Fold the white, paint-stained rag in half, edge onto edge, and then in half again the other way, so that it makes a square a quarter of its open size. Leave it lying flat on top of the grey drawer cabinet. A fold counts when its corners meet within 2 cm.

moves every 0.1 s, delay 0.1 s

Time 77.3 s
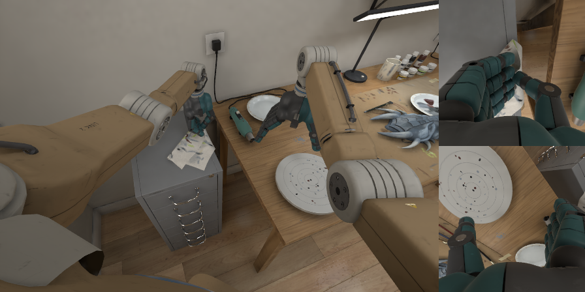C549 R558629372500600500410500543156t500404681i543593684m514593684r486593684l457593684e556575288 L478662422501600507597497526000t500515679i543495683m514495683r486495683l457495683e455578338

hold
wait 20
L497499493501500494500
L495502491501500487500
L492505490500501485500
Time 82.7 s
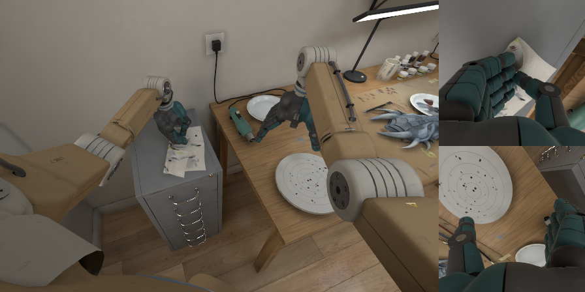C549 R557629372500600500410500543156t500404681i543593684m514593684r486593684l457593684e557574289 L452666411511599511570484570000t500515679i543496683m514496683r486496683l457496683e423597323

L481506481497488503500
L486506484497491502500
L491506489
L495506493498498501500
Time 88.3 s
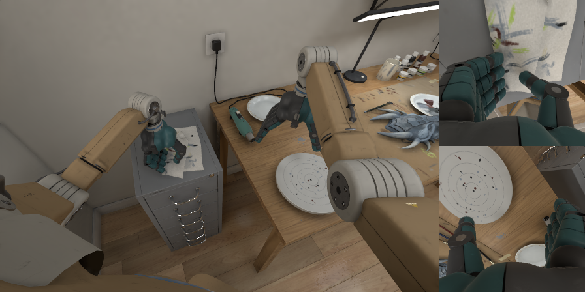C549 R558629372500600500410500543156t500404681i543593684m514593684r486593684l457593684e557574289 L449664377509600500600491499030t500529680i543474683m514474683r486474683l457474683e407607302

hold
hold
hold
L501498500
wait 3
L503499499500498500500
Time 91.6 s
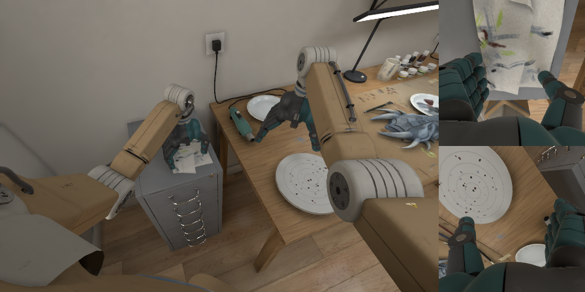C549 R558629372500600500410500543156t500404681i543593684m514593684r486593684l457593684e557574289 L466663383497600499596503528114t500571681i543432684m514432684r486432684l457432684e431610310

L504504501
L503503499500500500500
L502501499
hold
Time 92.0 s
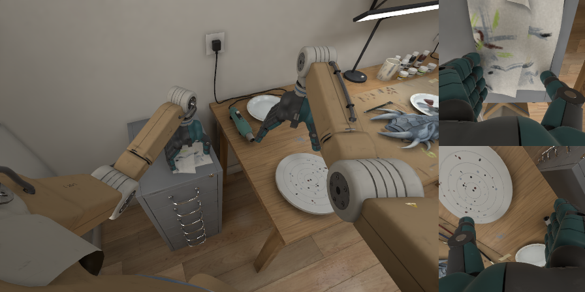C549 R558629372500600500410500543156t500404681i543593684m514593684r486593684l457593684e557574289 L468665384497600499596504528122t500575681i543428684m514428684r486428684l457428684e433610310

hold
L500499498
L500500498500500501500
hold
hold
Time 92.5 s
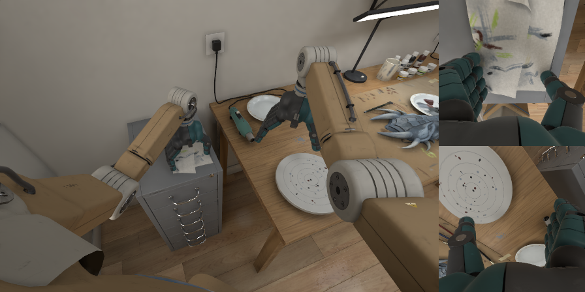C549 R558629372500600500410500543156t500404681i543593684m514593684r486593684l457593684e557574289 L468666384496600499596504528122t500576681i543428684m514428684r486428684l457428684e433610310

hold
Li500515501m500515501r500515501l500515501
hold
Li500515501m500515501r500515501l500515501
Li500515500m500515500r500515500l500515500
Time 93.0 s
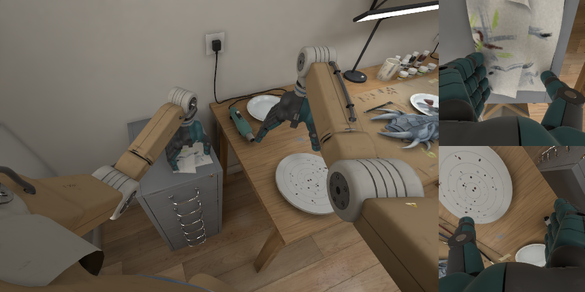C549 R558629372500600500410500543156t500404681i543593684m514593684r486593684l457593684e557574289 L468666384496600499596504528110t500576681i543440685m514440685r486440685l457440685e433610310

Li500515500m500515500r500515500l500515500
Li500515499m500515499r500515499l500515499
Li500514499m500514499r500514499l500514499
Li500513499m500513499r500513499l500513499
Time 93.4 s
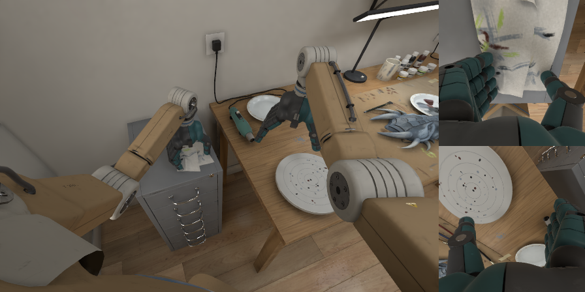C549 R558629372500600500410500543156t500404681i543593684m514593684r486593684l457593684e557574289 L468666384496600499596504528093t500576681i543457685m514457685r486457685l457457685e433610310

hold
hold
hold
hold
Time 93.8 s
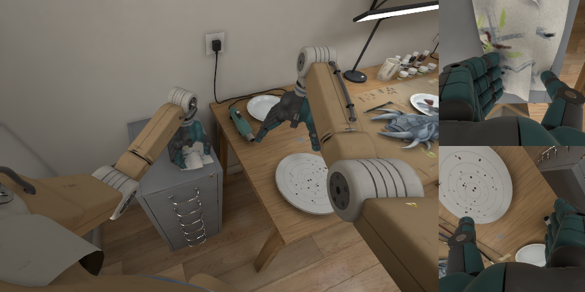C549 R558629372500600500410500543156t500404681i543593684m514593684r486593684l457593684e557574289 L468666384496600499596504528083t500576681i543468684m514468684r486468684l457468684e433610310

hold
L500499499501500495500
L499499499503500491500
hold
L500499499501500498500
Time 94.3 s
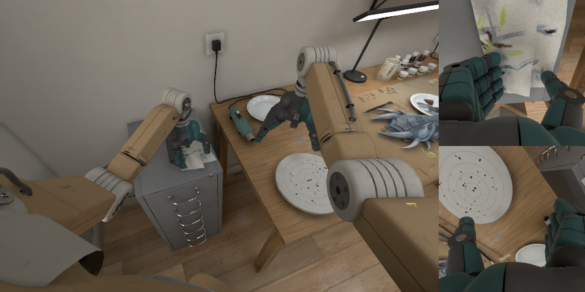C549 R558629372500600500410500543156t500404681i543593684m514593684r486593684l457593684e557574289 L467665384504600501596496528082t500576681i543468684m514468684r486468684l457468684e428610309

L501498499500500500500
hold
hold
hold
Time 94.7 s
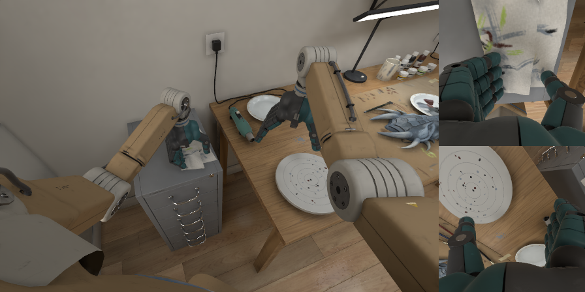C549 R558629372500600500410500543156t500404681i543593684m514593684r486593684l457593684e557574289 L467665384504600501596496528082t500576681i543468684m514468684r486468684l457468684e428610309

hold
hold
L501500499
L501501499
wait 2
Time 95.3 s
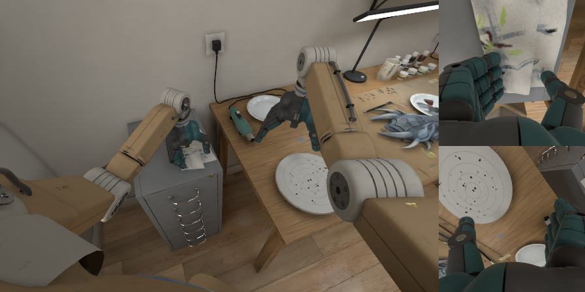C549 R558629372500600500410500543156t500404681i543593684m514593684r486593684l457593684e557574289 L467666384504600501596496528082t500576681i543468684m514468684r486468684l457468684e428610309

hold
L498500497
L492500495501500500500
L484500492
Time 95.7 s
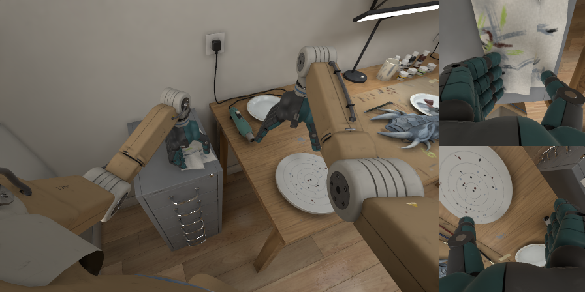C549 R558629372500600500410500543156t500404681i543593684m514593684r486593684l457593684e557574289 L466666383503600501596497528082t500576681i543469684m514469684r486469684l457469684e427610308

L477500490
L472501489
L471501488
L472501488
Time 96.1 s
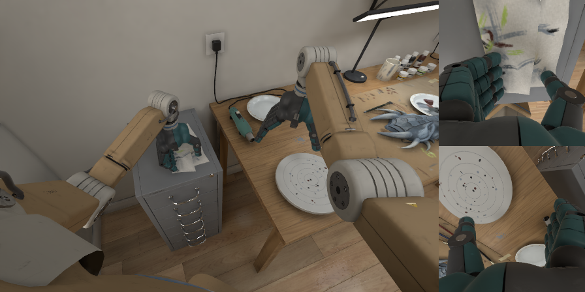C549 R558629372500600500410500543156t500404681i543593684m514593684r486593684l457593684e557574289 L455666380503600501596496528082t500576681i543469684m514469684r486469684l457469683e416610305

L474501489
L476501490
L480501491
L485501493
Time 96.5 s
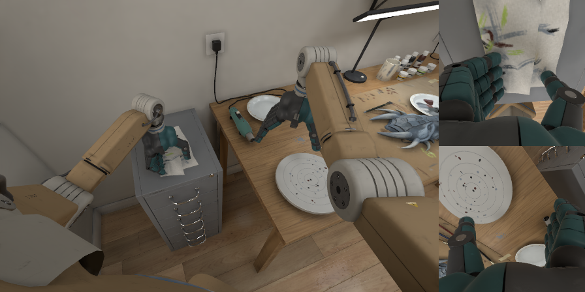C549 R558629372500600500410500543156t500404681i543593684m514593684r486593684l457593684e557574289 L446666376503600501596496528081t500576681i543469683m514469683r486469683l457469683e407608301

L491501496
hold
L499501498
hold
L499498498t500497500i500502500m500502500r500502500l500502500
L499490498t500492500
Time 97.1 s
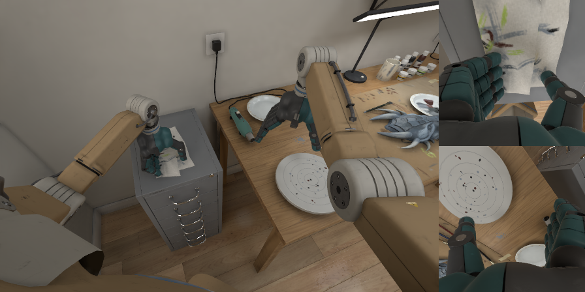C549 R558629372500600500410500543156t500404681i543593684m514593684r486593684l457593684e557574289 L444666376503600501596497528081t500576681i543469683m514469683r486469683l457469683e405607300

L500482496t500489500
L504479491500501501500t500489500
L509484485500501502500t500489500
L512491481500501502500t500489500
